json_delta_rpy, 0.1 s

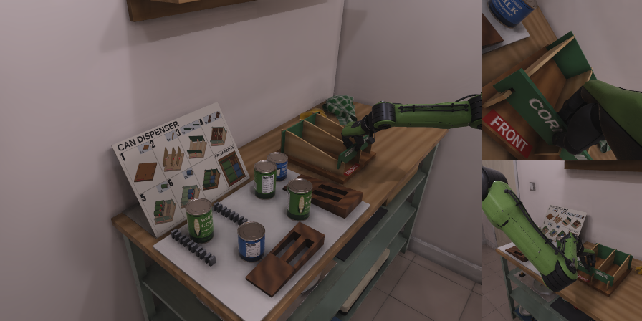R 394 -476 893, -17 -38 -91, 89 -45 2, 1, tips 15 37 124, 24 53 125, 6 53 125, -10 38 59. Base. Camera 467 737 1541, 24 -82 -52, -96 -27 -2

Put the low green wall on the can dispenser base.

{"arm": {"position": {"x": 0.0, "y": -0.3, "z": -1.6}, "grip": 0.00}}
